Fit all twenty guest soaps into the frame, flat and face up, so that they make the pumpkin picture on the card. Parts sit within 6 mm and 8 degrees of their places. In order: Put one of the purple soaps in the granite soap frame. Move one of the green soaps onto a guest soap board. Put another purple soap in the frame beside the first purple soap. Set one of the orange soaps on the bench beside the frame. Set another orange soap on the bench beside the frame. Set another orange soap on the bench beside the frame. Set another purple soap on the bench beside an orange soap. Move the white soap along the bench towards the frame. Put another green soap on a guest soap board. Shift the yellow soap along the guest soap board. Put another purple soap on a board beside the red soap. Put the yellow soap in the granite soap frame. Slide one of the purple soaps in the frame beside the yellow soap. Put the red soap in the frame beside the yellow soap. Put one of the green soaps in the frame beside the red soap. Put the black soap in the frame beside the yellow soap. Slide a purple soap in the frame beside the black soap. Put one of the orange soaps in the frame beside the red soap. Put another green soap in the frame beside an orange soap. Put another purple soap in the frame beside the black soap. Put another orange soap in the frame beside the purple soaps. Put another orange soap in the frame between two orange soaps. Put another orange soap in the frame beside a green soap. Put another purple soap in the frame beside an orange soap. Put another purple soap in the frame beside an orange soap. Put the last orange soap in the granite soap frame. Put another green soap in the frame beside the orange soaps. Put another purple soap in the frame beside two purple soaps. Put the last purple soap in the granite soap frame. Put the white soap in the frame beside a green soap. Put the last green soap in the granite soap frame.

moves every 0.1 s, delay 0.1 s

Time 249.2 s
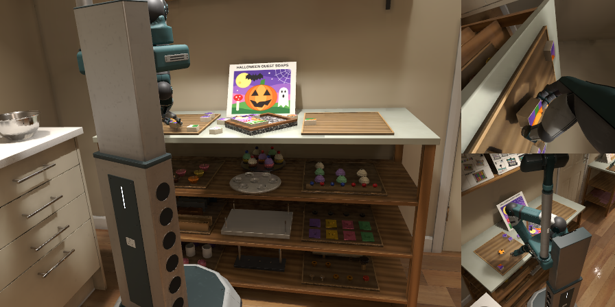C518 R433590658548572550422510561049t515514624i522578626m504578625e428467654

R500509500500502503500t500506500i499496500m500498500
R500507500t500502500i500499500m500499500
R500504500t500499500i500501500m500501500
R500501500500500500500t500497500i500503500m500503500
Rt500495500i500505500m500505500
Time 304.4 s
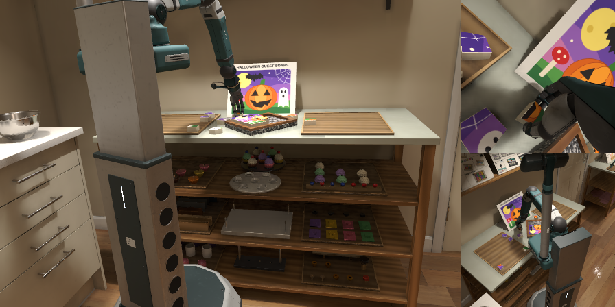C518 R507592694503599484538514592037t516520624i521573625m504572625e479454641

R516482477500506501500
R526492465500510501500
R534498455501513501500
R539501448501515501500
R541500445501516500500
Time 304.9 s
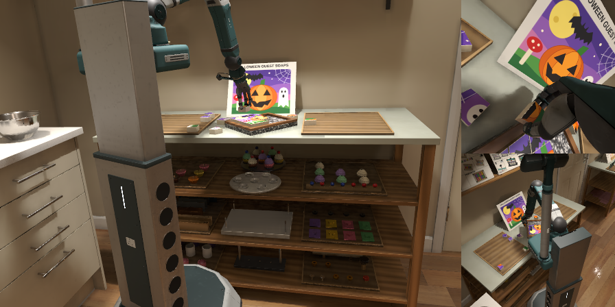C518 R516581682500599485548513587037t515520624i521573625m504572625e485444633

R541500444501516500500
R541501445500516500500
R537501450500514500500
R530500459500512500500
R520499474500508500500
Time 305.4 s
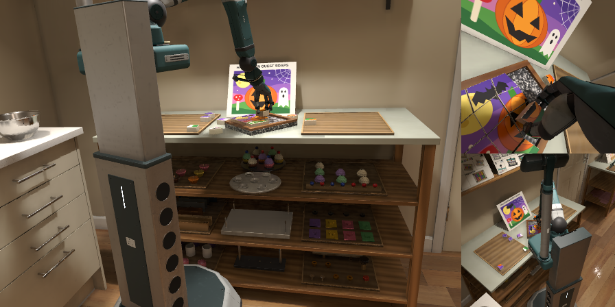C518 R537581651495599488573512567037t515520624i521573625m504572625e499442618

R510498486500504500500
R505499494
R502500497
hold
hold
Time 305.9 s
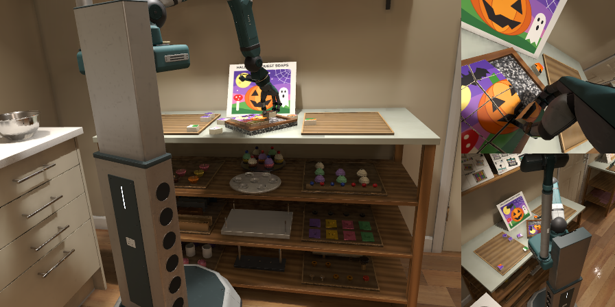C518 R543581644494599489578512561037t515520624i521573625m504572625e502442613

R500501500500499499500
R500502500
R500507500499499500500
R500510500
R499510500
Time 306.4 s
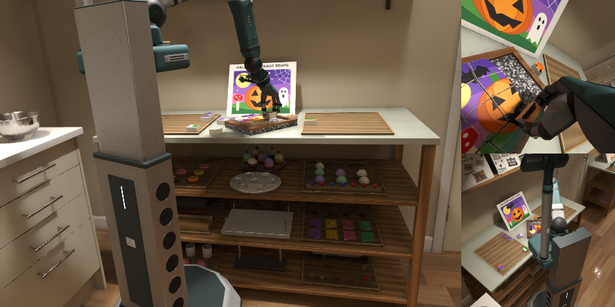C518 R543582643495599488578511562037t515520624i521573625m504572625e503443613

R499508500
R499505500
R498502500
R496501501
R496501501500500500500
